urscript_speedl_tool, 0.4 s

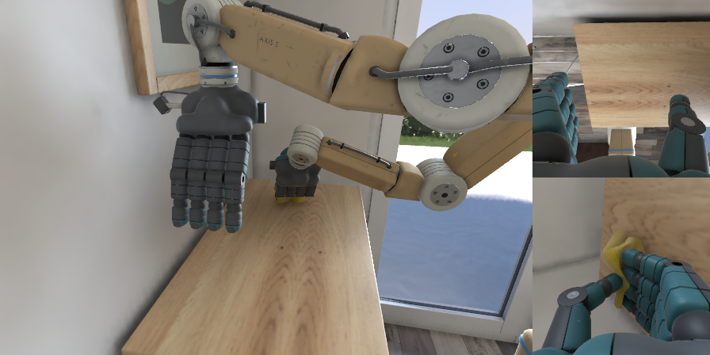R 80 376 900, -4 65 76, 2 76 -65, 0, tips 0 -11 177, 43 12 182, 14 12 182, -14 12 182, -43 12 182. L -73 227 503, 0 100 0, 20 0 98, 156, tips 0 97 180, 43 -93 183, 14 -93 183, -14 -93 183, -43 -93 183. Camera 1423, 0 38 93, 100 0 0

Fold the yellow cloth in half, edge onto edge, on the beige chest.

speedl(in_tool([0.001, 0.154, -0.029, -0.42, 0.00, 0.00]), a=5) # right
rq_move(255) # right
set_thumb([0.000, 0.000, 0.000]) # right
set_index([0.000, 0.000, 0.000]) # right
set_middle([0.000, 0.000, 0.000]) # right
set_ring([0.000, 0.000, 0.000]) # right
set_little([0.000, 0.000, 0.000]) # right
speedl(in_tool([0.000, 0.000, 0.000, 0.00, 0.00, 0.00]), a=5) # left
rq_move(0) # left
set_thumb([0.000, 0.000, 0.000]) # left
set_index([0.000, 0.000, 0.000]) # left
set_middle([0.000, 0.000, 0.000]) # left
set_ring([0.000, 0.000, 0.000]) # left
set_little([0.000, 0.000, 0.000]) # left
